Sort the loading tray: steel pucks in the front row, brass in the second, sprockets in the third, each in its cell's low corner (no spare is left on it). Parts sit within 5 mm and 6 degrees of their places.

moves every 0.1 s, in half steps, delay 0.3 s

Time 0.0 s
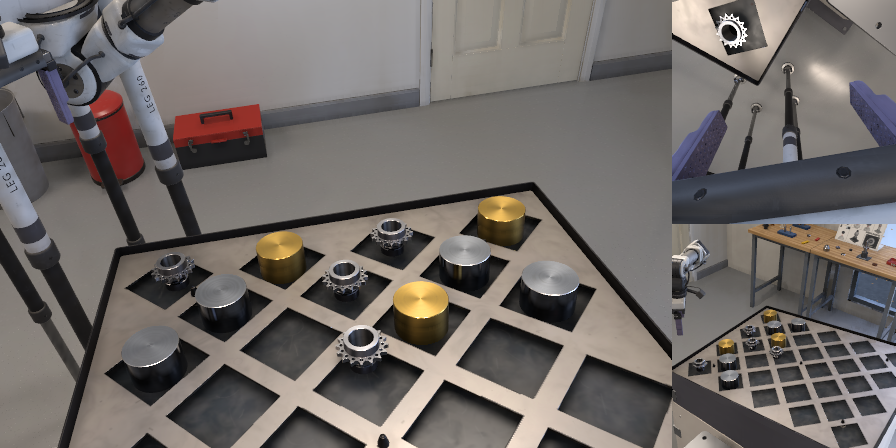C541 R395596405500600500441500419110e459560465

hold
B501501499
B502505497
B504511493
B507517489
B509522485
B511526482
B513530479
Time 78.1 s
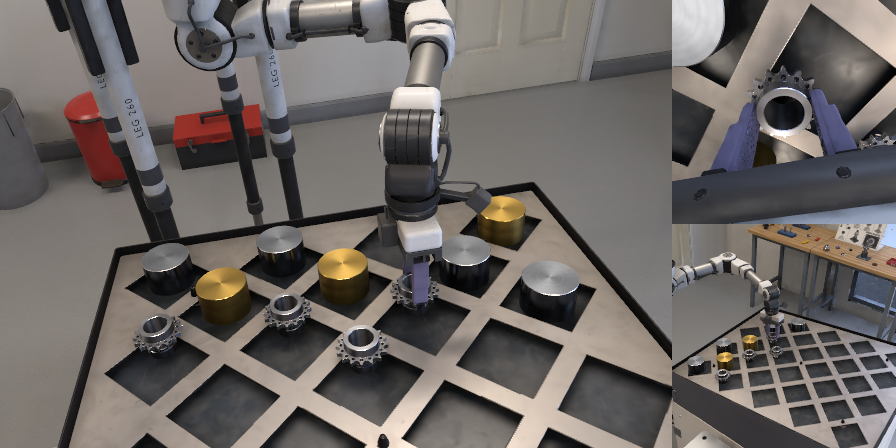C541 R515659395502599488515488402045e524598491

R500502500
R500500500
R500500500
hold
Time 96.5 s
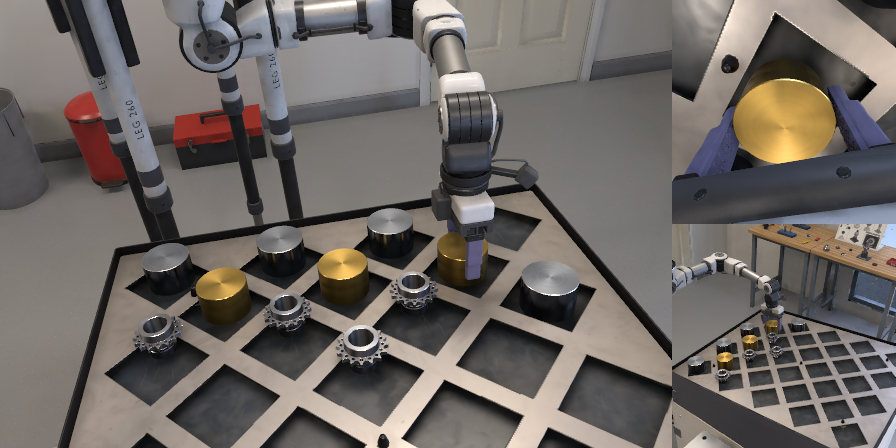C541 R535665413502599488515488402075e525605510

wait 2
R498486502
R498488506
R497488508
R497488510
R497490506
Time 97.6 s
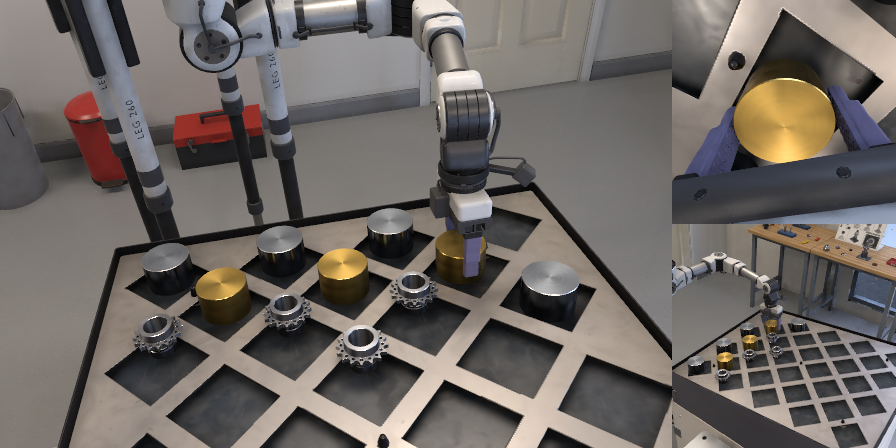C541 R534665414502599488515488402075e525605512

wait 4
R498488502
hold
hold
hold
R498486502
hold
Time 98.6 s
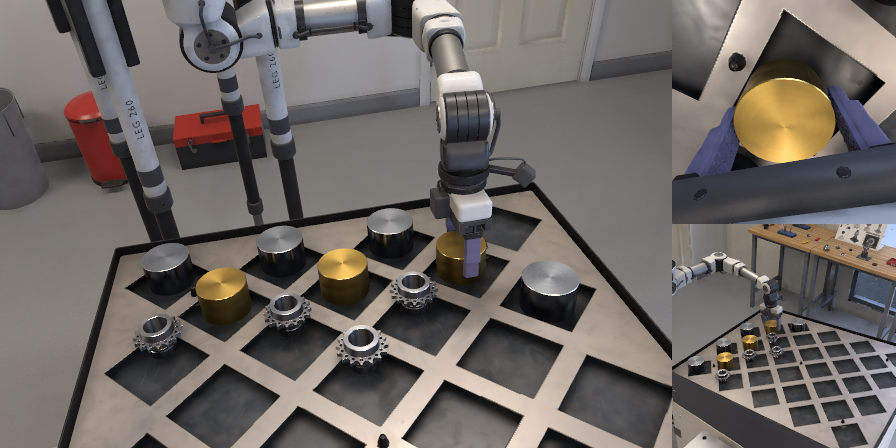C541 R534666414502599488515488402075e525605512

hold
hold
hold
hold
hold
hold
R498498502500500500515
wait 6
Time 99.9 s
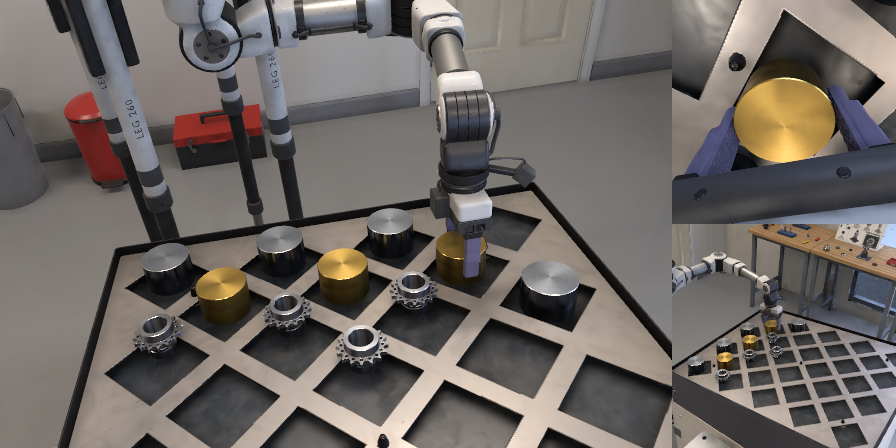C541 R534665414502599488515488402078e525605512

hold
hold
hold
hold
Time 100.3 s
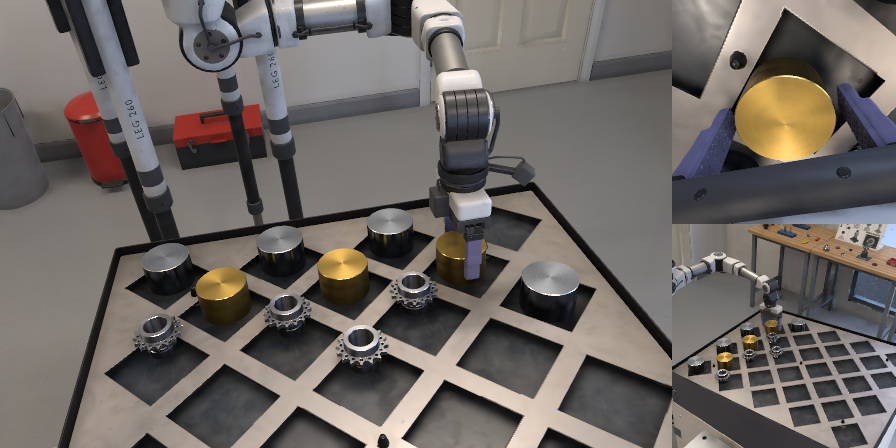C541 R534665415502599488515488402090e525605512

R502502500
R502502498
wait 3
R500496502
R498492502
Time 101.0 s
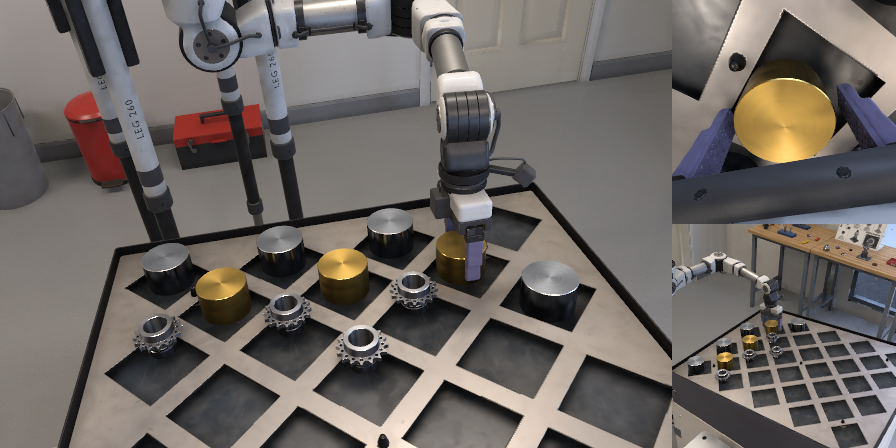C541 R534666414502599488515488402090e525605512

R498478504
R500464504
R506450502
R512448497
R528458480
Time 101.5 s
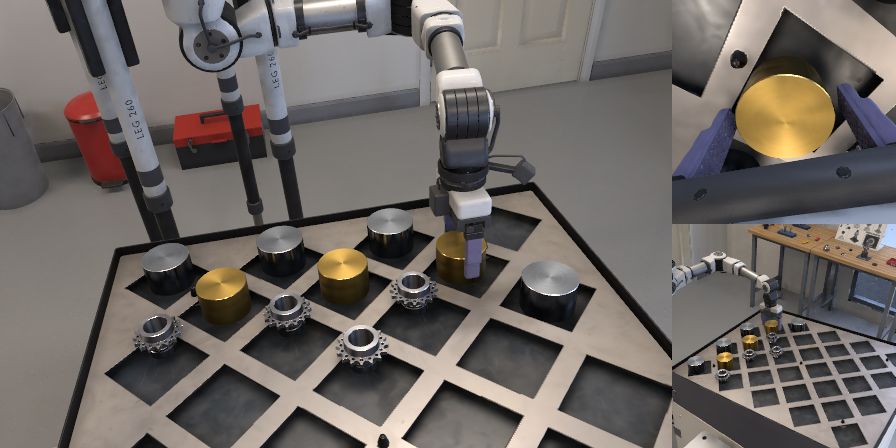C541 R534665415502599488515488402090e525604512

R545476462500500500503
R558486449
R562490447500500500504
R564492447
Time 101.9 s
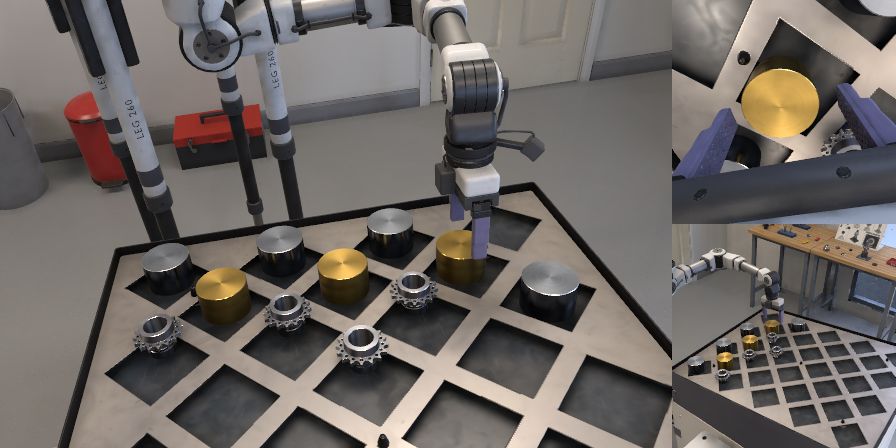C541 R537654414502599488515488402090e525599511

R564494447500500500504
R560496447
R554504451
R539524463
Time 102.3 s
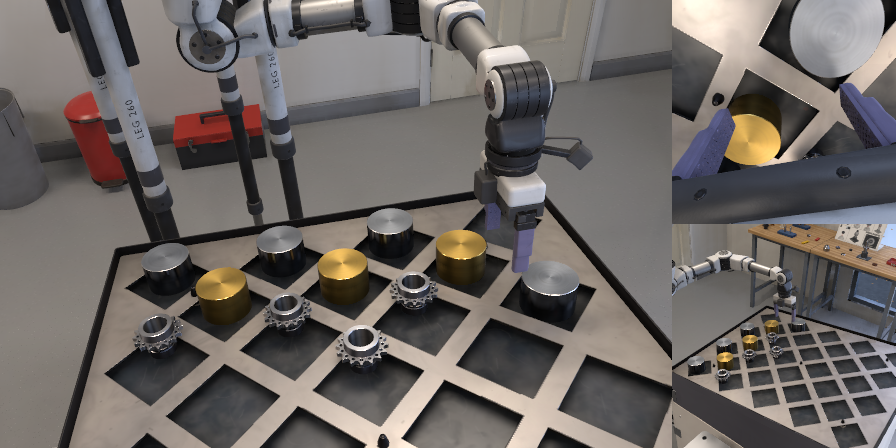C541 R548652405501599488515488402094e525599498

R524544476
R511552487
R505546492
R502532496
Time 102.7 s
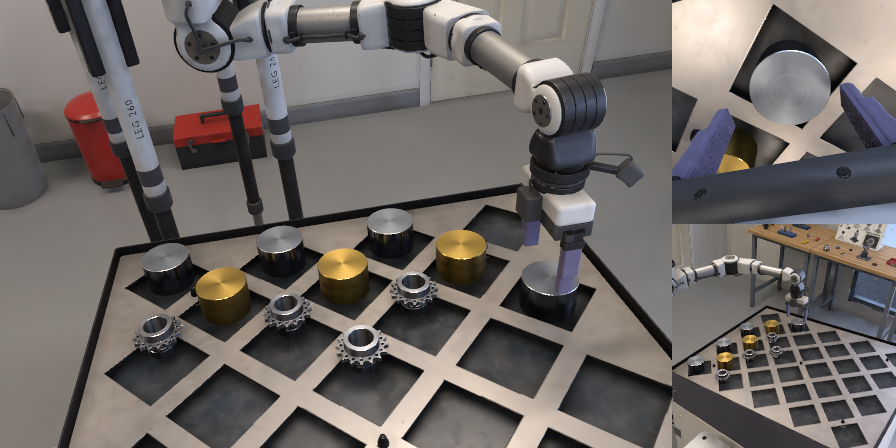C541 R559652395501599488515488402095e523600484

R500522498
R500512500
hold
hold
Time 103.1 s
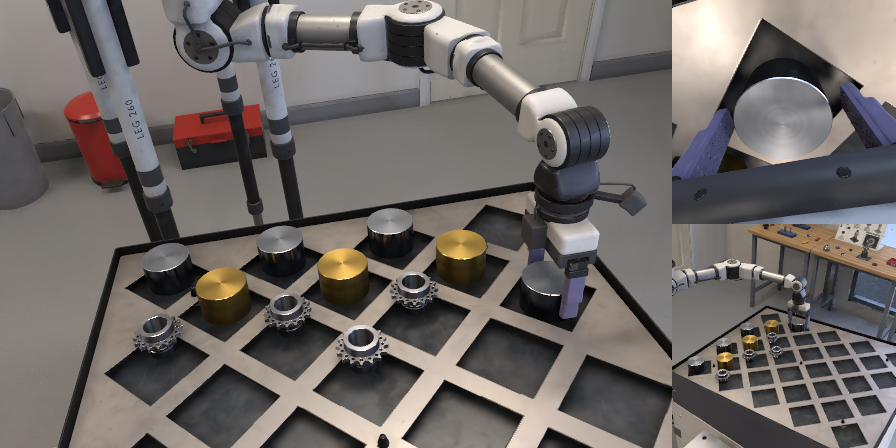C541 R561661392501599488515488402095e523604481

R500500500500500500460
R500500500500500500460
R500500500500500500460
hold
R500498500500500500460
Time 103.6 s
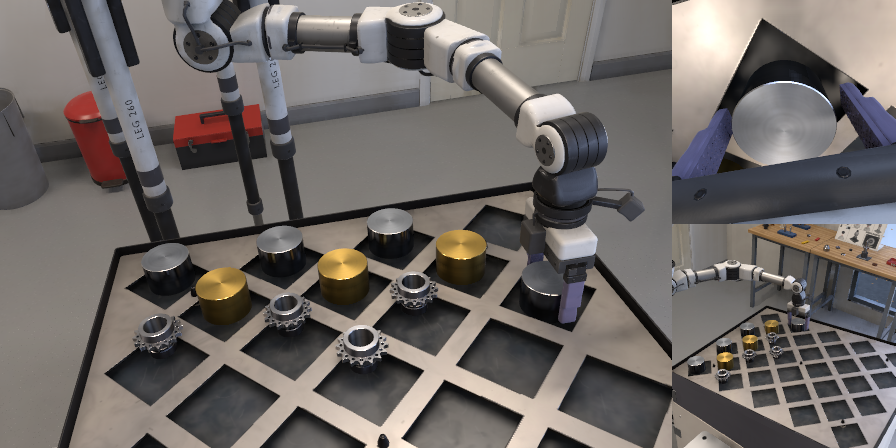C541 R561663392501599488515488402095e523605481

R500498498500500500460
R500498498500500500490
R500498500500500500490
R500498500500500500490
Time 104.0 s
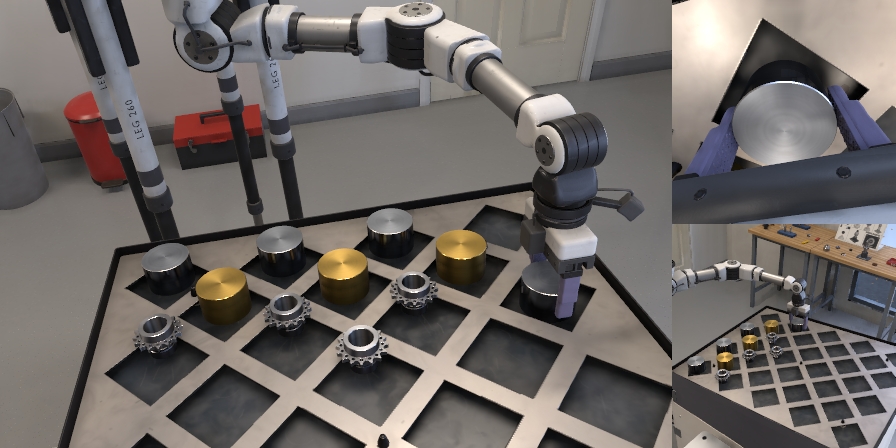C541 R561663392501599488515488402075e523605481

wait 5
R500496500
R500490500
R500482500
R500470502
R498456504
R497444506
R497432510
R497432516
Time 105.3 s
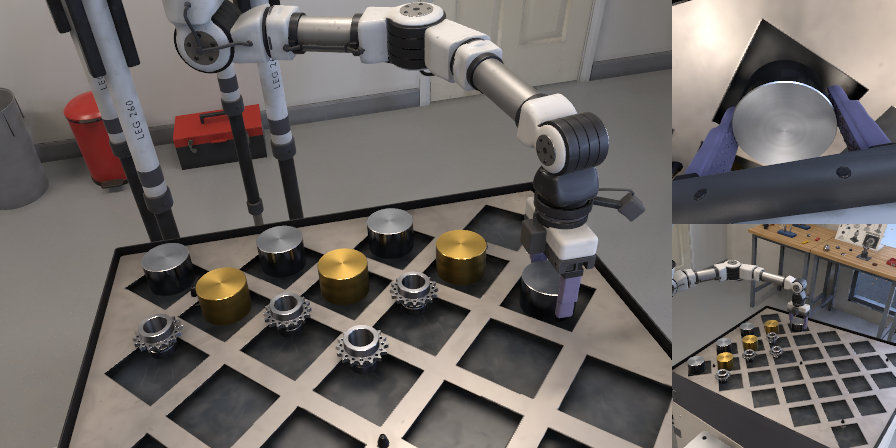C541 R561663392501599489515489402075e523604481

R494442531
R490460547
R491476559
R489488563
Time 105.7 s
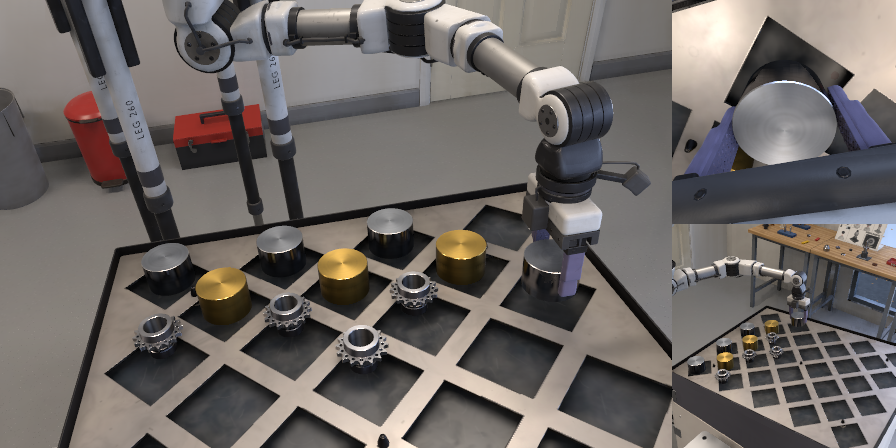C541 R561653393501599488515488402075e523599483

R489496567
R487496567
R488496569
R488494571
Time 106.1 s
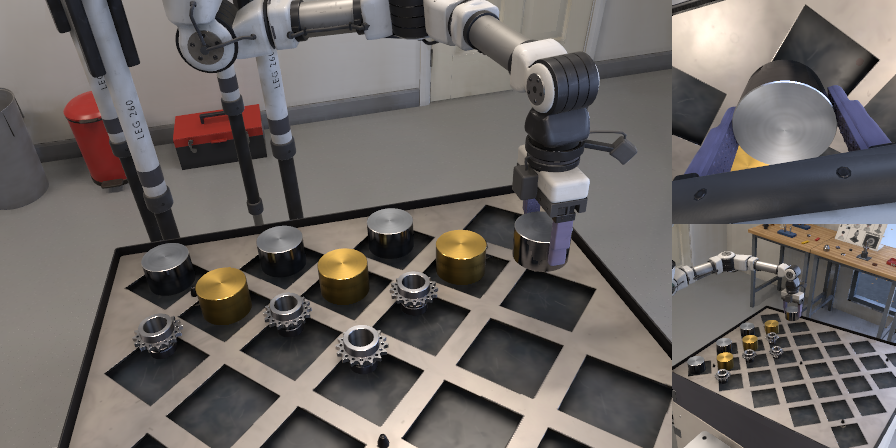C541 R559649404501599488515488402075e525597495

R488496571
R488496569
R487498567
R489498565
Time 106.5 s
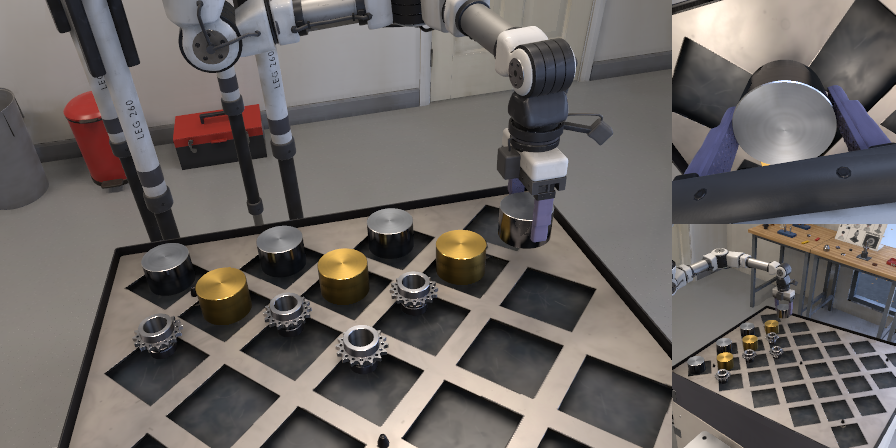C541 R557651416501599488515488402075e525598510

R491502561
R490510553e488518549
R493522537e491524535
R496530520e495526518
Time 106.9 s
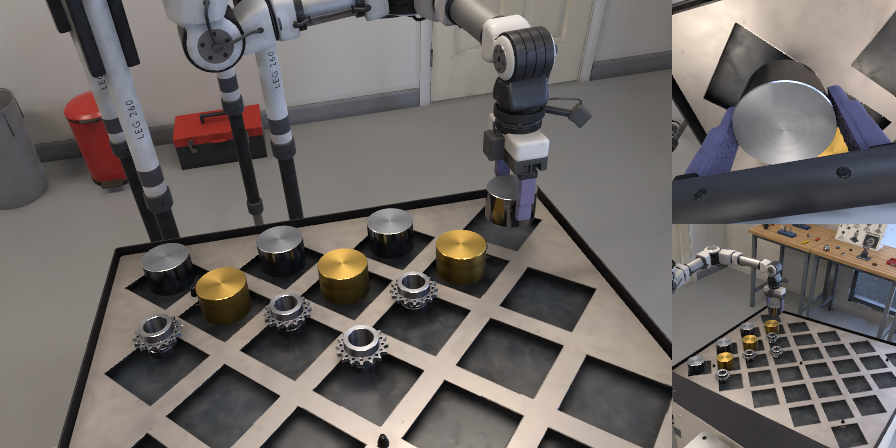C541 R555653431501599488515488402075e523599523

R499532508e501520510
R498526500e500516502
R498522498e500512500
R500514498e502506498
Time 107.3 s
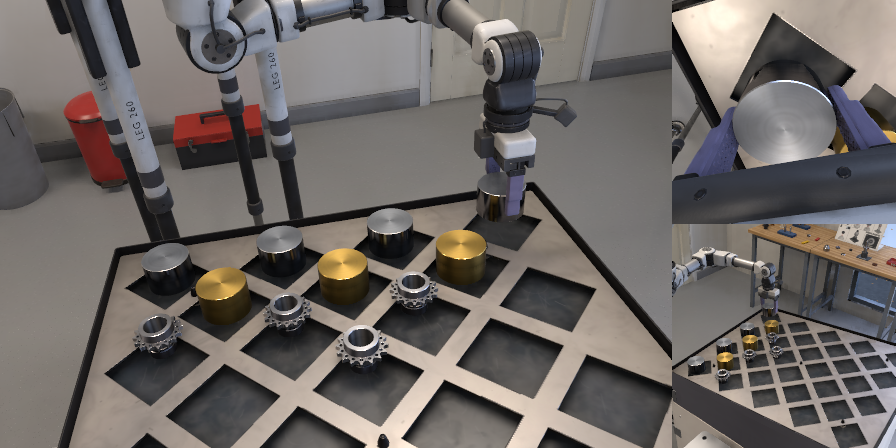C541 R554658439501599488515488402075e521604531

R500506498e500504498
R498498500e500502500
Re500500500
R498490502
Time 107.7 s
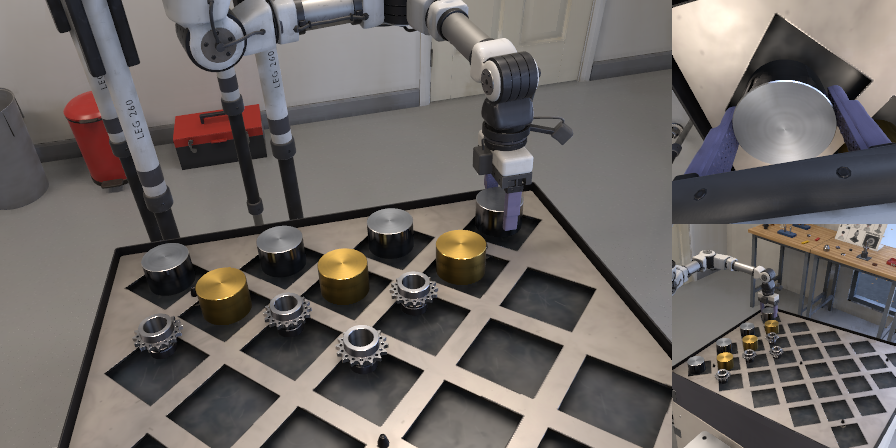C541 R554666439501599488515488402075e521607531

hold
hold
hold
hold
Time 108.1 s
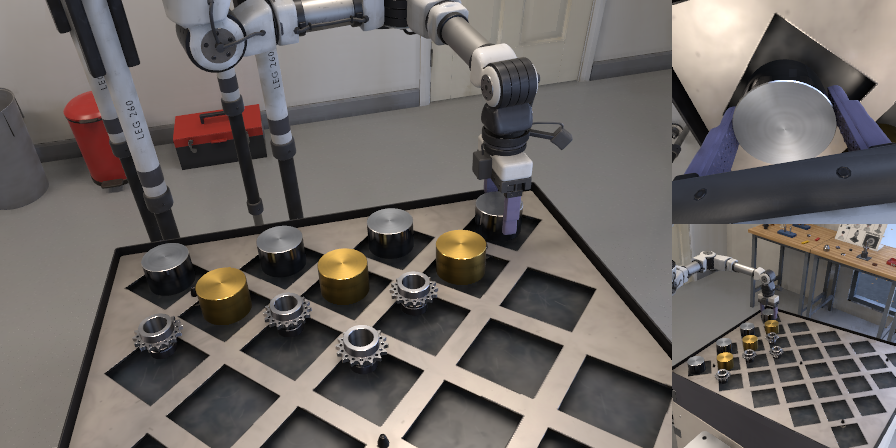C541 R554668439501599488515488402075e521608531

hold
R498486502
hold
R498486502
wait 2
R498488504
R498488506
R497492508
R497496508
R498500506
